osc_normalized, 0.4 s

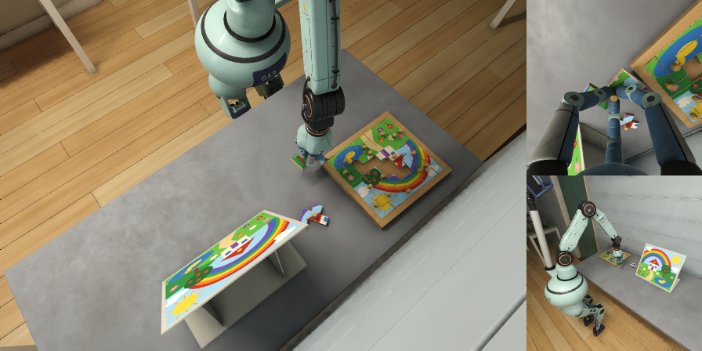R 398 -139 83, 0 -1 -100, 98 21 -1, 8, tips 0 -12 146, 11 6 147, -10 5 146. Base. Camera 679 -517 932, -34 25 -91, 63 78 -2

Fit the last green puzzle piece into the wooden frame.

[0.344, 0.446, 0.010, -0.008, 0.000, -0.050, 1.00, 0.000, 0.000, 0.000, 0.000, 0.000, 0.000, 0.000, 0.000, 0.000, 0.000, 0.000, 0.000]
